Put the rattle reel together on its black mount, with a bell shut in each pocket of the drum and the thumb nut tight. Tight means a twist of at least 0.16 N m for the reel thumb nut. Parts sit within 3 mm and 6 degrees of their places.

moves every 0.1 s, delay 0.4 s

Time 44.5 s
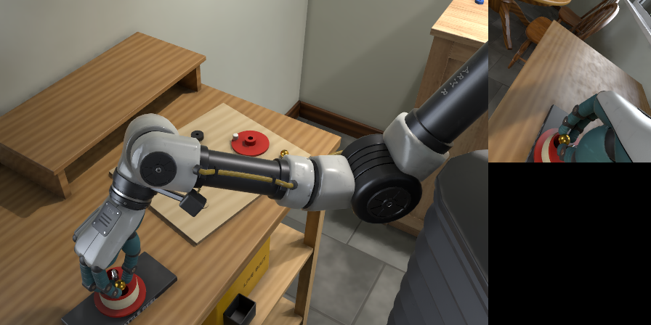C543 R453660363500600500431501428008t515535624i524559626m506557625r490543556l478542551e546621380

Rt502509497i498492497m500498499
Rt501504499i499496499m500499500
Rt500499500i500501500m500501500
Rt500498500i500503500m500503500
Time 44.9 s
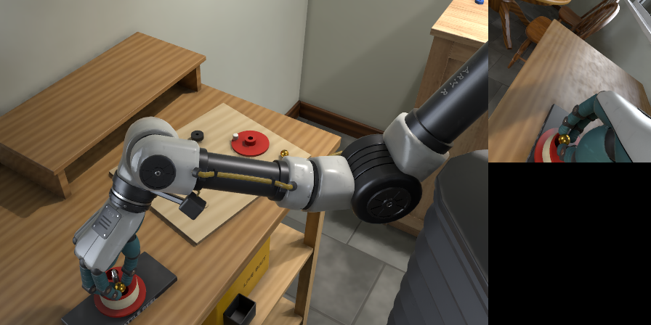C543 R453660363500600500431500428008t515535624i524559626m506557625r490543556l478542551e546621380

Rt500496500i500505500m500505500
Rt500493500i500508500m500508500r500498502l500499501
Rt500495500i500505499r500498506l501498505
Rt500498500r500500505l500498504
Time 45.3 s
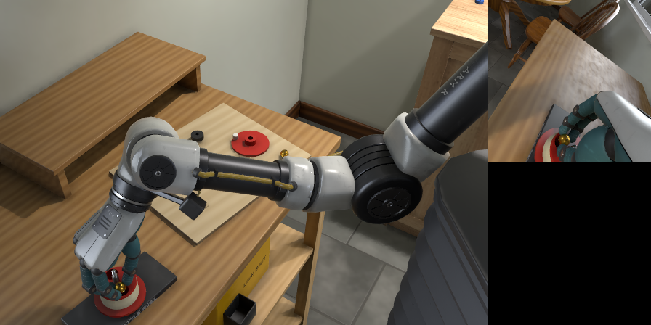C543 R453660363500600500431500428011t515533624i524560626m506558625r490543556l478542551e546621380

Rr500499504l501499506
Ri500499500r500500502
Rr500500502l501499504
Rr500500502l500500502
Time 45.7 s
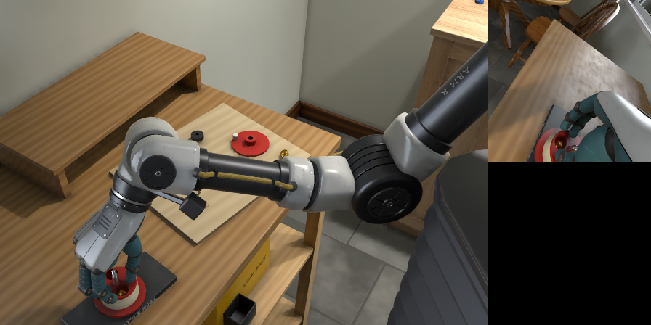C543 R453660363500600500431500428023t515527624i524566625m506565625r490541560l478540554e546621380

Rr500500502
Rr500500502l500500501
R501496499t500497500i500503500m500503500r500500502
R501488499
R502480501500501500500
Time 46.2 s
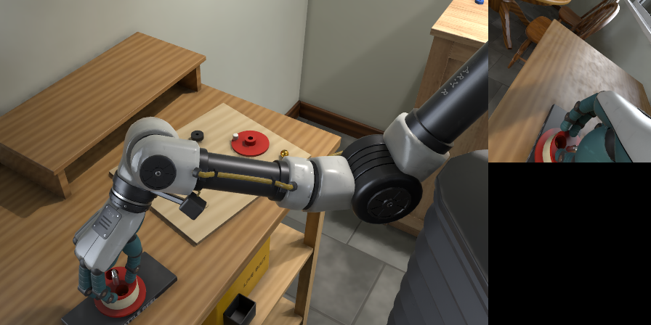C543 R453660363500600500431500428022t515528624i524565625m506566625r490541564l478539559e546621380

R505473505500503500500
R511473513500506500500
R518482522500511500500
R523493530500515500500
R525497533500517500500
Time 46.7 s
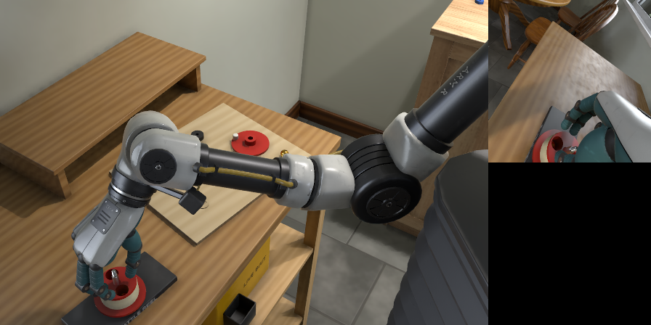C543 R454655364500600500430500428028t515525624i524568625m506569625r490541566l478539560e546621380

R525497534500518500500
R525497533500518500500
R525498533501518500500
R526500532501518500500
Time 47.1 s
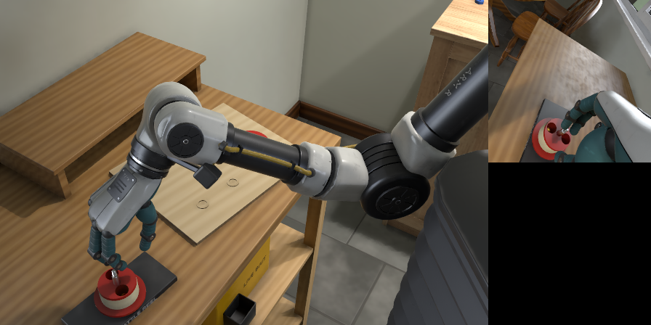C543 R459650372500600500421500439028t515525624i524568625m506569625r490541566l478539560e552625385

R525502530500518500500
R526504529500518499500
R526505529500518500500
R526505529500518500500
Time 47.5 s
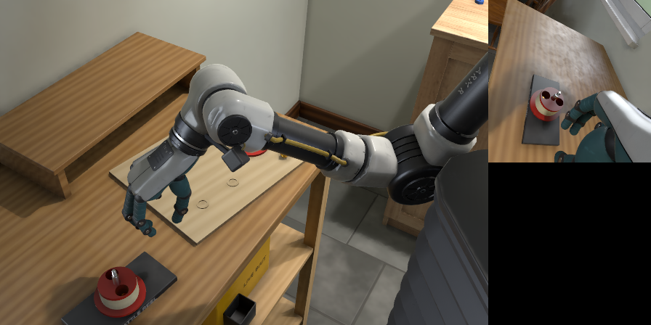C543 R470649388500600500407500464028t515525624i524568625m506569625r490541566l478539560e568629399

R525505530500518500500
R525505530501519500500
R525506529501519499500
R524505528500518499500
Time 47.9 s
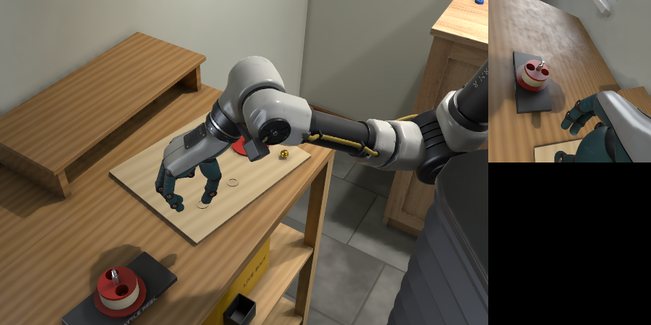C543 R481651400500600500401500489028t515525624i524568625m506569625r490541566l478539560e582629411

R524504529500518500500
R524504530500518500500
R524504530500519500500
R523504529500518500500
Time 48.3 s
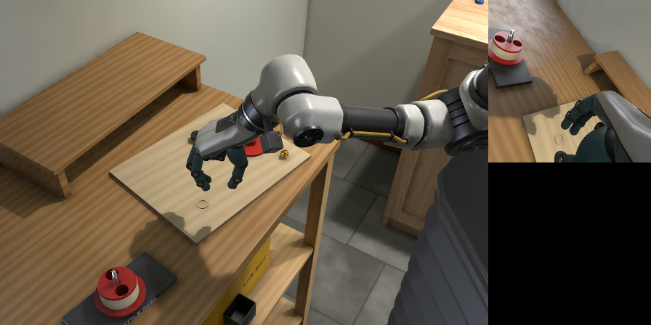C543 R490653411500600500401500512028t515525624i524568625m506569625r490541566l478539560e591625420

R523504529501518500500
R524504530501519499500
R524504529500519499500
R523505528500519500500
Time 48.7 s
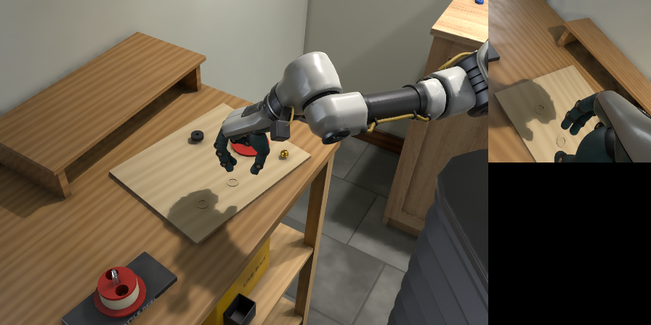C543 R501656426500600500408500540028t515525624i524568625m506569625r490541566l478539560e603612438

R522508527500517500500
R520513525500515500500
R518517522500512500500
R514518515500507500500
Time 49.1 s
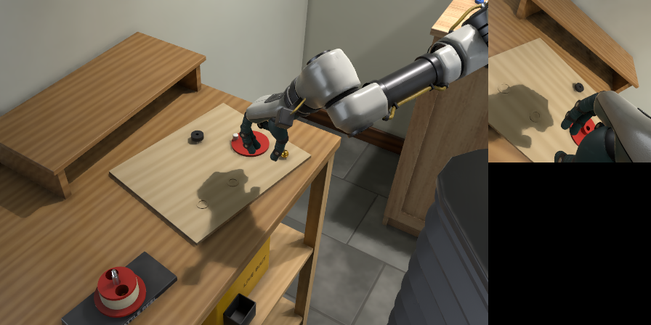C543 R511658438500600500422500563028t515525624i524568625m506569625r490541566l478539560e606594453

R509515509500503499500
R504508503
hold
R499500499501500500500
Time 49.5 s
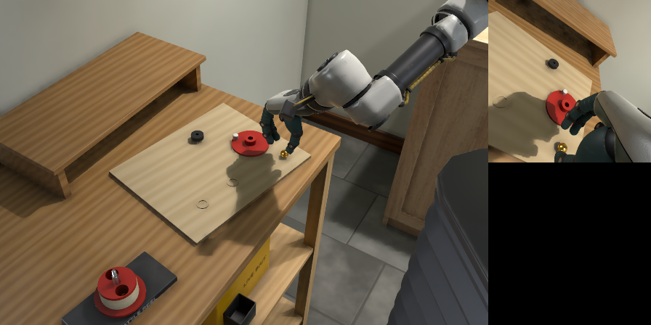C543 R519664449499600500436500577028t515525624i524568625m506569625r490541566l478539560e606586458

hold
R499499499
hold
R499500499
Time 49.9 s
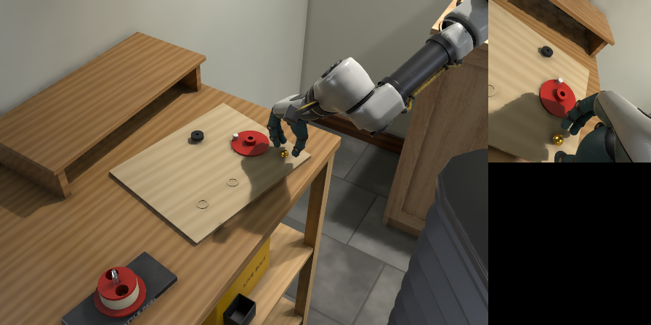C543 R521667450500600499437501577028t515525624i524568625m506569625r490541566l478539560e608588456

R498501499
R497502499
R497503499
R497503498
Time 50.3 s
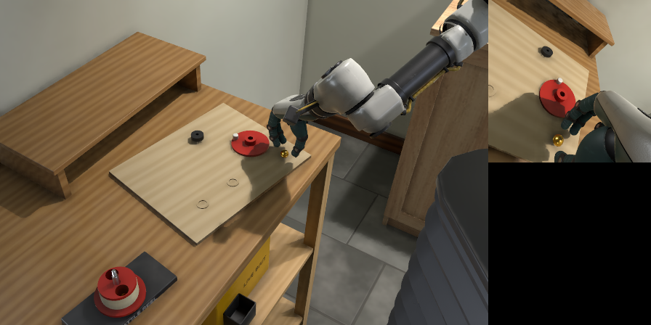C543 R521667450500600500437500577028t515525624i524568625m506569625r490541566l478539560e609589455

R498504498
R498504499
R498504499
R498503499
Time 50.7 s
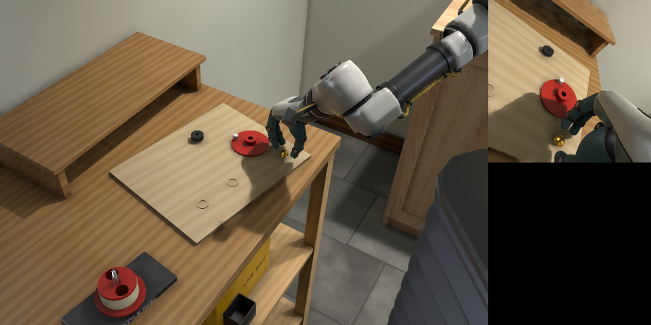C543 R520669451500600500437500577028t515525624i524568625m506569625r490541566l478539560e610593453

R499502499
R499501499
R500500499500501500500
hold
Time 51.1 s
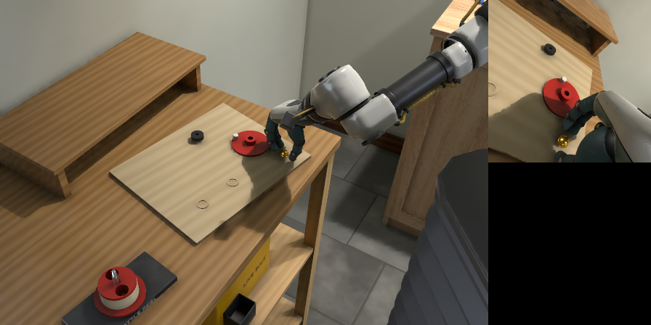C543 R520671450500600500437500577028t515525624i524568625m506569625r490541566l478539560e611597450

hold
hold
hold
R498499498t501500500
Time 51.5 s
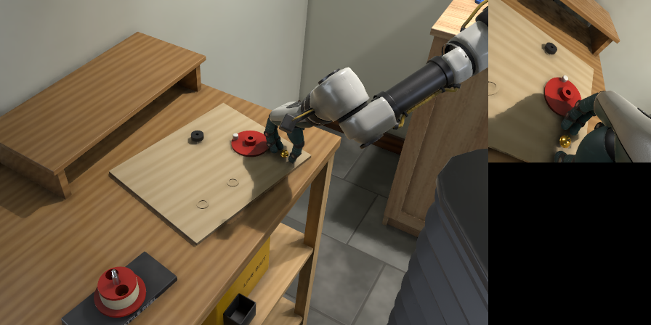C543 R520672451500600500437500578028t515525624i524568625m506569625r490541566l478539560e611598449

R497500498
hold
R499499499
hold
Rt501501500
hold
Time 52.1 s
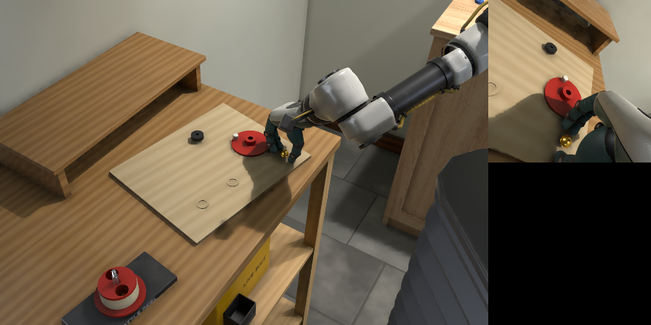C543 R519672450500600500437500578028t514525624i524568625m506569625r490541566l478539560e611599448

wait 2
R501498499t500504500i500497500m500497500
R502498499t500505500i500496500m500495500
Ri500496500
Rt500504500i500496500m500495500
Rt500504500i500496500m500495500
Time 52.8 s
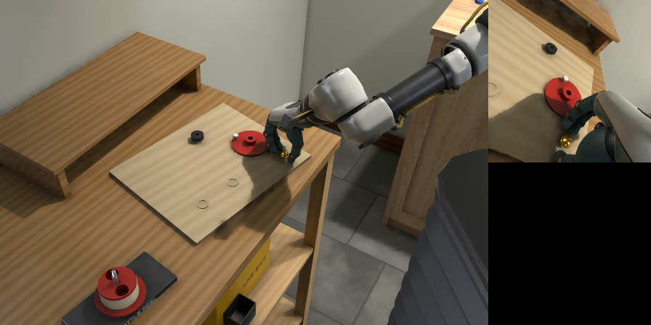C543 R519671450500600500437500578027t515526624i524568625m506568625r490541566l478539560e611598449

Ri500496500m500495500
Rt500504500i500496500m500495500
Rt500504500i500495500m500495500
Rt500499500i500495500m499500500
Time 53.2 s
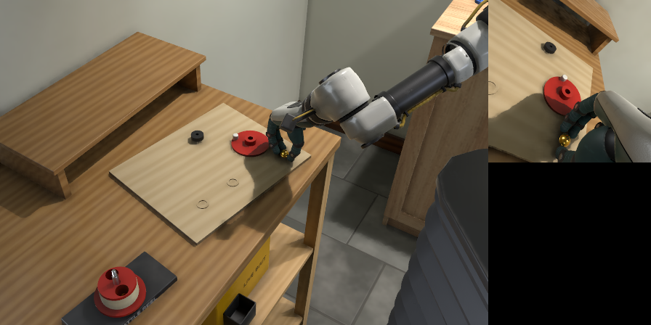C543 R520671450500600500437500578015t515532624i524563625m506562625r490541566l478539560e611598449

Rt500504499i499499499m500499499
Rt500509497i499498498m500497498r500500498l501500498
Rt501510497i499499499r500500497
Rt501507498l501500497
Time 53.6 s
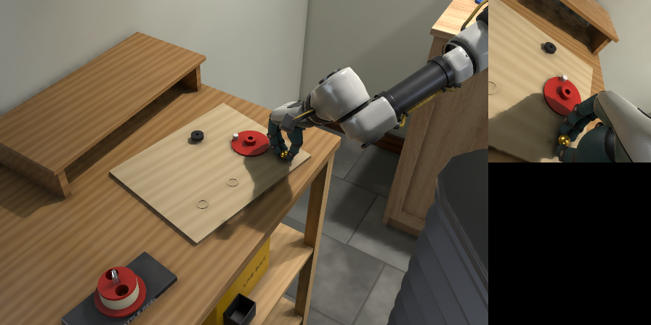C543 R520671450500600500437500578010t515533625i524559626m506558626r490541566l478539560e611598449

Rt501507498i499496499r500500497l501500497
Rt501506498r500500497
Rl501501498
Rr500500497l500500498
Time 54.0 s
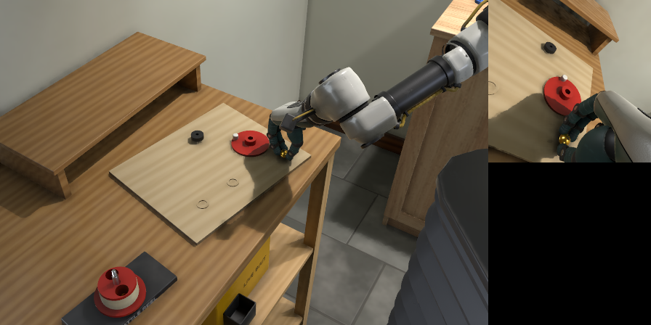C543 R520671450500600500437500578009t515535624i524560625m506558625r490541563l479539558e611598449

R499495498t501507498l500500498
R498489497r500501497l500500498
R494484493500497500500
R488482487500494500500
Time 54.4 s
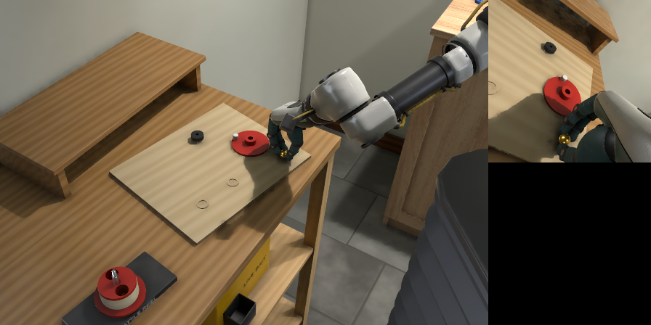C543 R520671450500600500437500578009t515535624i524560625m506558625r490540560l479540555e611598449

R483483482500491499500r500501498l500501499
R481485478500490499500
R480487475500488500500
R479488474500488500500m500496498r499501499l500501499
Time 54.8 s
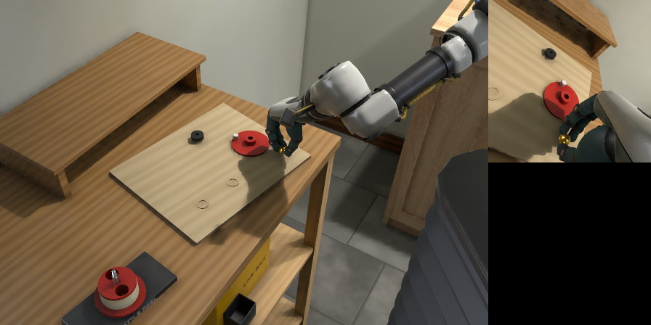C543 R518666448500600500434500575009t515535624i524560625m506558625r490541558l479540553e609594453

R478487475500488500500
R478487475500488500500
R477488475500488500500
R476489475500488500500
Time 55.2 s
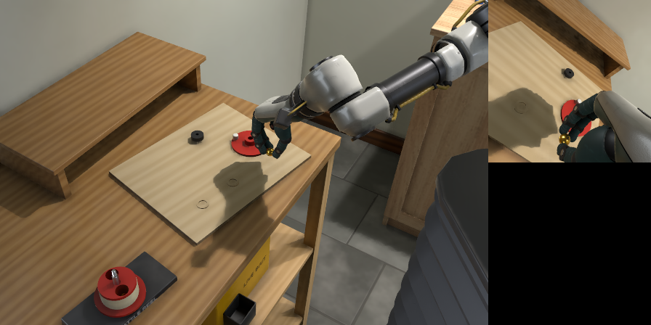C543 R510661439501600500423500564009t515535624i524560625m506558625r490542556l478541552e607603447

R475491475500488500500i499495498r500501500
R476493474500488500500
R476495474500488501500t501508498
R477496474500488501500
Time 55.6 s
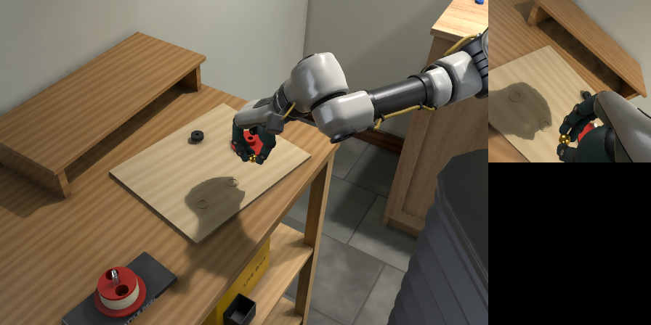C543 R501656429501600500413501550009t516535624i524560625m507557625r489543556l478541551e601615436

R477496475500488500500
R477495475500489500500
R476495474500489500500
R477494473500488500500
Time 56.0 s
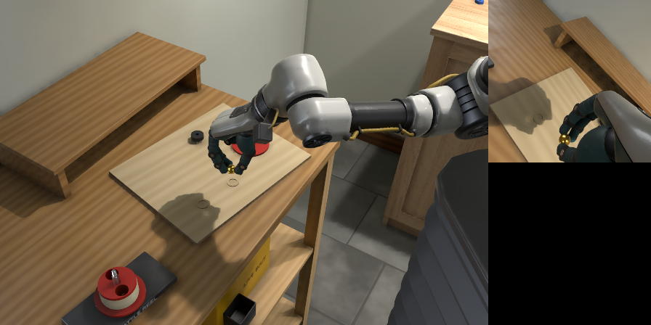C543 R491654419500600500406500534009t516535624i523560625m507557625r490543556l478541551e592624422

R477495474500488500500
R477496475500488500500
R478496475500489500500
R479495475500489501500
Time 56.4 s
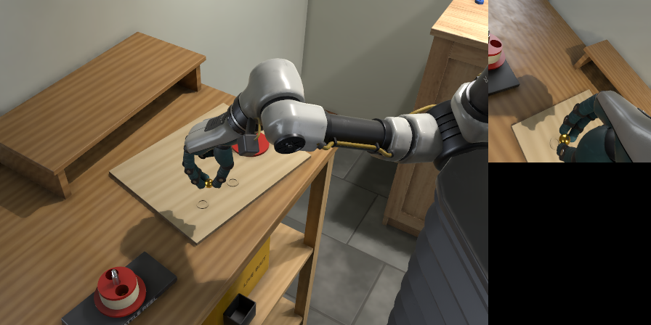C543 R482653408501600500402501518009t516535624i523560625m507557625r490543556l478541551e582629409

R478495474499488501500
R478495474499488500500
R478495474500488500500
R478495474500488500500
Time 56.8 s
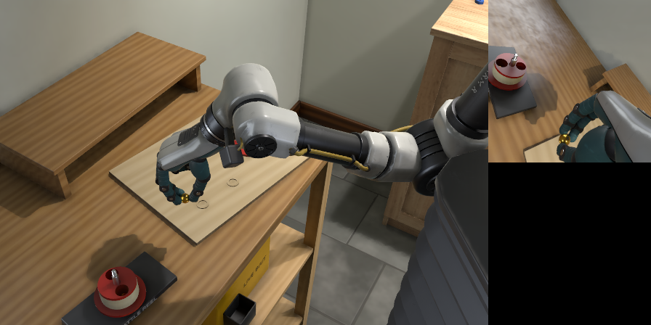C543 R474652400501600500400501504009t516535624i523560625m507557625r490543556l478541551e574630401

R478495475500489501500
R477495475500489501500
R478498474500489500500
R478500473500490500500
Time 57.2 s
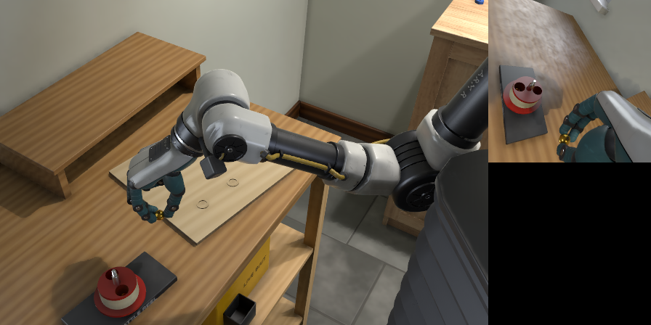C543 R464650388501600500401501485009t516535624i523560625m507557625r490543556l478541551e561628390

R480504474500493500500
R482508476500495501500m499496499
R487511483500496501500
R494513491t501509497
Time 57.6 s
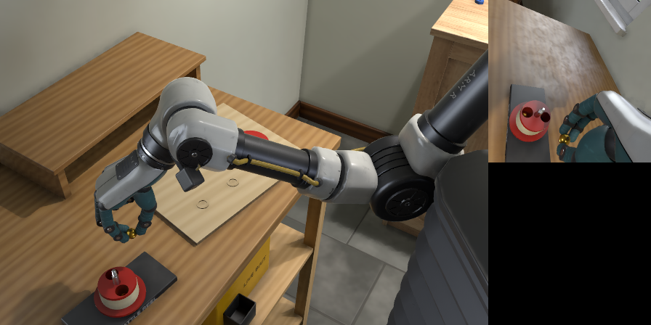C543 R455650379501600500404501471009t516535624i523560625m507557625r490543556l478541551e554626385

R499511497t501510497
Rt501508498m500497499
Rt501506498i500496499m500498499
hold
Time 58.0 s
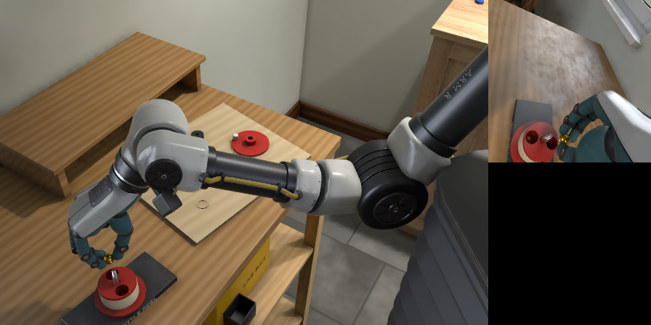C543 R448655371501600500407501464008t516535624i523560625m506557625r490543556l478541551e547622378

hold
hold
hold
R502498499
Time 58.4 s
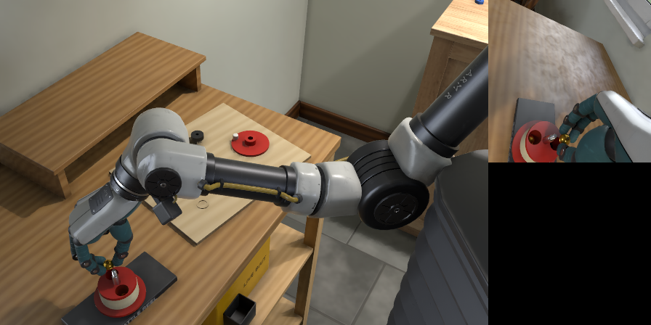C543 R448657371500600500407500464008t516535624i524560625m506557625r490543556l478541551e548622378

R503497500
hold
hold
hold
R501499499
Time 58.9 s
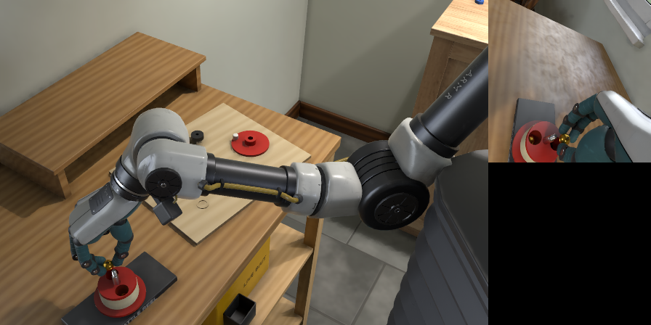C543 R449657371500600500407500464008t516535624i524560625m506557625r490543556l478541551e548622378

R501500499
R501501499
R501502499
R501503499
R501504499
R501504499
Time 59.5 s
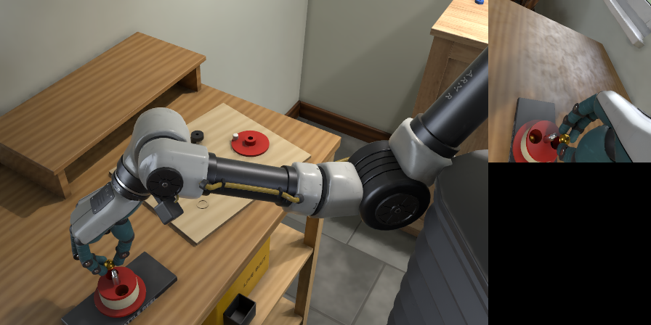C543 R449657371500600500407500464008t516535624i524560625m506557625r490543556l478541551e548622378

R502503499
R502502499
R502501499
hold
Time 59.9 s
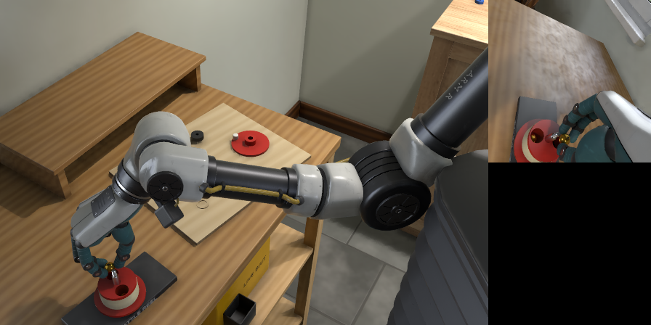C543 R449659371500600500407500464008t516535624i524560625m506557625r490543556l478541551e548622378

R501499499
hold
hold
hold
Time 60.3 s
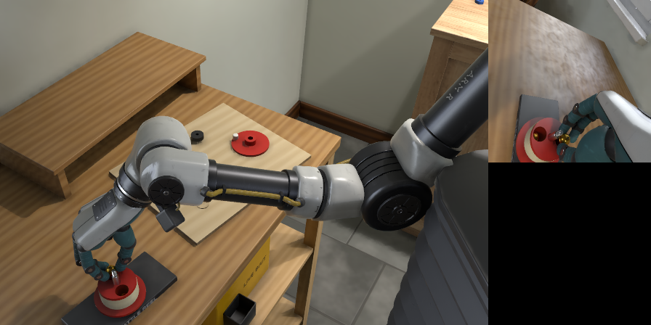C543 R449660371500600500407500464008t516535624i524560625m506557625r490543556l478541551e549623378

Rt500503499i499498499m500499499
Rt500501500i500499500m500499500
Rt500498500i500502500m500502500
Rt500496500i500504500m500505500
Rt500495500i500505500m500505500
Rt500497500m500506500r500499501l500500501
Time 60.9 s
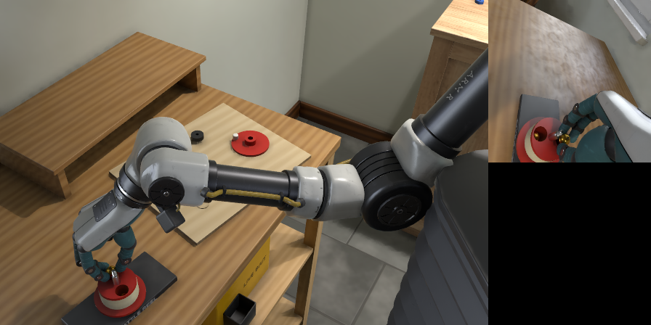C543 R449660371500600500407500464009t516534624i524560625m506557625r490543556l478541551e549623378

Rt500498500r500498503l500500503
Rt500498500m500503500r501497505l500499503
Rr500498506l501498505
Ri499500500l501499503
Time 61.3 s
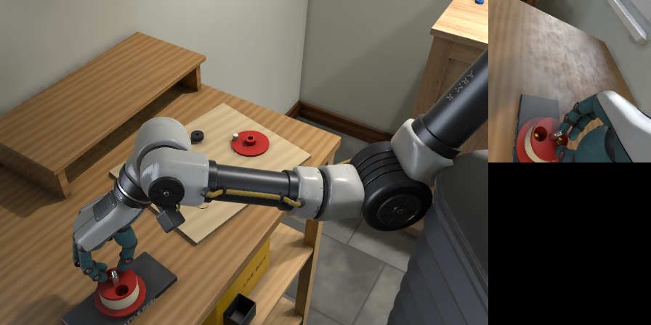C543 R449660371500600500407500464018t515530624i524564625m506562625r490543556l478541551e549623378

Rl500500503
Rr500500502l500500502
Rm501500500r500500502
R501497499t500494500i500506500m501506500r500500502
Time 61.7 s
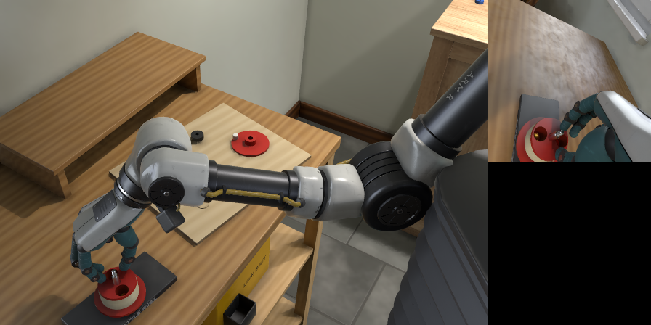C543 R449660371500600500407500464022t515528624i524566625m506565625r490540562l478540556e549623378

R501490499r500500502l501500501
R501481501m500505500
R503473506500502500500
R506473512500505500500l500499501
R513481523500510500500
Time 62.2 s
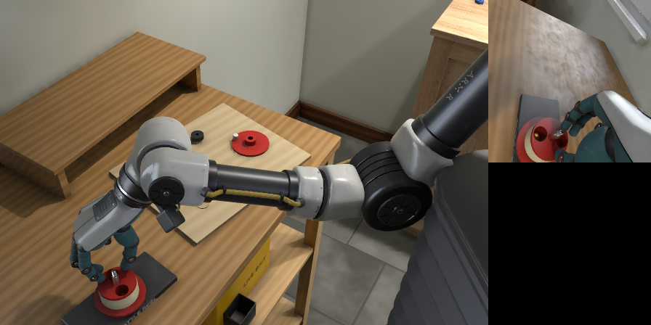C543 R449659371500600500407500464030t515524624i523570625m507570625r490540565l478540558e549623378

R520491532500514499500
R523496537500516499500
R522496537501517500500
R522498536501517500500
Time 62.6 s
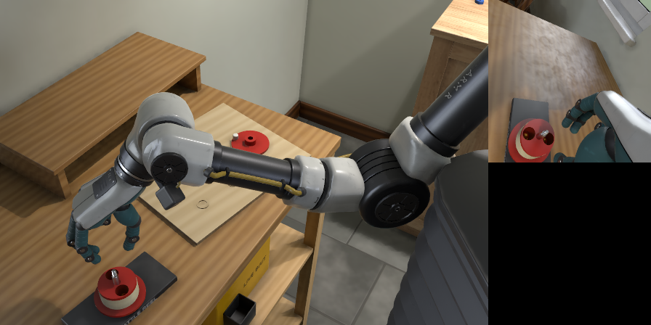C543 R451650376500600500404500471034t515522624i524572625m506571625r490540566l478539560e550623381

R521499534501517500500
R520500532500517500500
R519501529500518500500
R519503529500519500500
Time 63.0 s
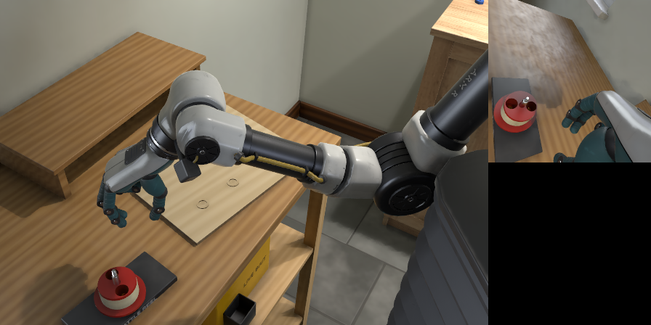C543 R460649391500600500400500494034t515522624i524572625m506571625r490540566l478539560e558627391

R519503528501519500500
R518503528501518499500
R517503528500518499500
R518503530500519500500
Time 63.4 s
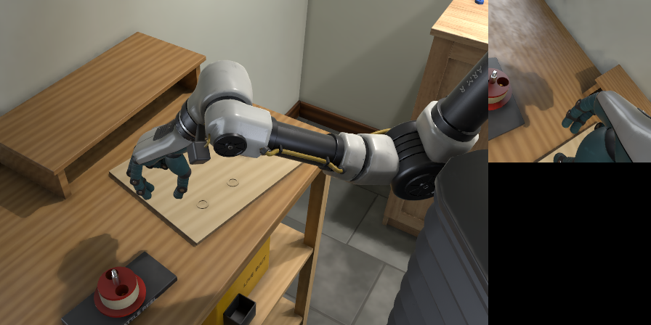C543 R468650404500600500402500520034t515522624i524572625m506571625r490540566l478539560e567629399

R519503530500519500500
R519503530501518500500
R519503529501518500500
R519503529500518500500
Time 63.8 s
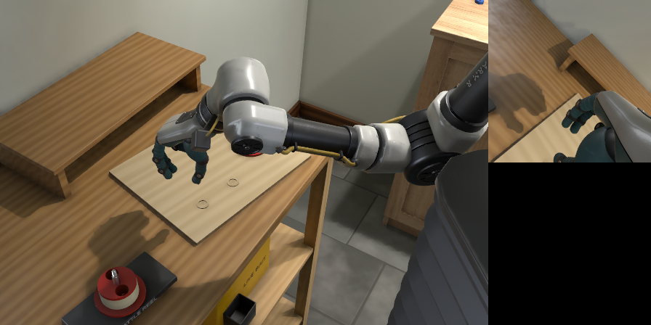C543 R475652417500600500411501545034t515522624i524572625m506571625r490540566l478539560e573628408

R519503529500519500500
R519504529501519499500
R520505529501518499500
R520504530500518500500
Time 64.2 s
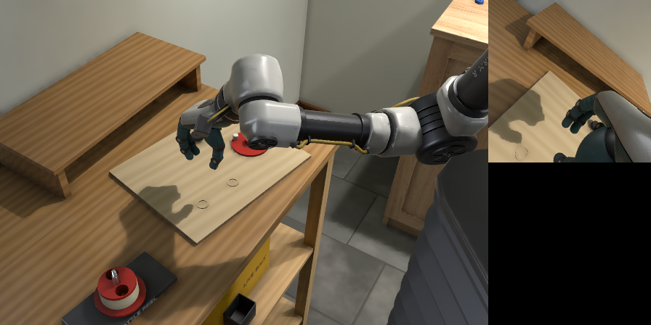C543 R481654428500600500423500564034t515522624i524572625m506571625r490540566l478539560e578627415

R520503530500518500500
R520502530501519500500
R519503528501518499500
R518507527500516499500
